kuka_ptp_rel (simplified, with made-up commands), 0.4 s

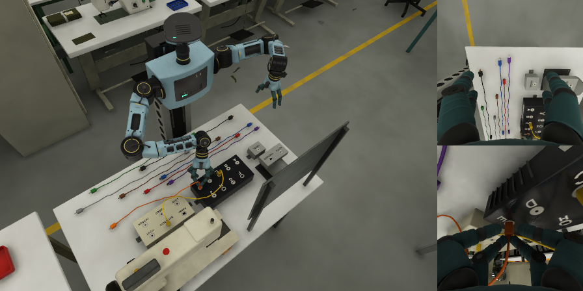R joints 72 46 -85 118 45 -100 19, 488 -209 101, 41 -34 -85, 64 77 0, 20, tips 19 -19 109, 19 18 108, -19 7 132, -19 -11 132. L joints 105 77 -81 121 -74 109 46, 372 310 276, 0 0 -100, 100 0 0, 112, tips 19 66 131, 19 -66 131, -19 -66 131, -19 66 131. Torso joints 676. Base. Camera 969 -558 1306, -41 38 -83, 61 79 6

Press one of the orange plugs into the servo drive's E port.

R: PTP_REL {A1 0.01, A2 -0.12, A3 0.01, A4 -0.01, A5 0.00, A6 -0.10, A7 0.06}
R: GRIP(20.7)
R: SET_middle({middle_x 0.0, middle_y 14.5, middle_z 0.1})
R: SET_ring({ring_x 0.0, ring_y -13.5, ring_z 0.9})
L: PTP_REL {A1 0.00, A2 0.07, A3 0.01, A4 0.02, A5 0.00, A6 0.00, A7 -0.05}
